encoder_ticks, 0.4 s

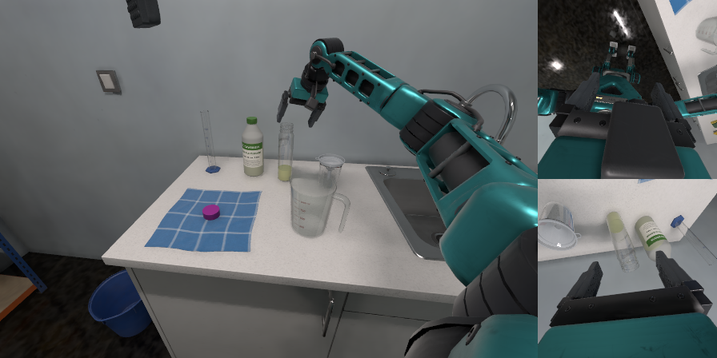R joints 94 61 -69 60 -105 81 -151, 591 -536 261, 51 -10 -85, 48 86 19, 94. L joints 138 2 -75 72 135 -115 87, 281 -43 467, 0 0 -100, 0 -100 0, 94. Torso joints 253. Camera 111 -56 441, 68 -53 -51, -62 -79 0
3122,2744,1262,2731,851,2970,329,94,3615,2071,1192,2865,3583,742,3034,94,253

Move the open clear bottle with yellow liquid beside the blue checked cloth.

3212,2681,1150,2683,771,2935,320,94,3616,2070,1193,2862,3583,741,3033,94,252
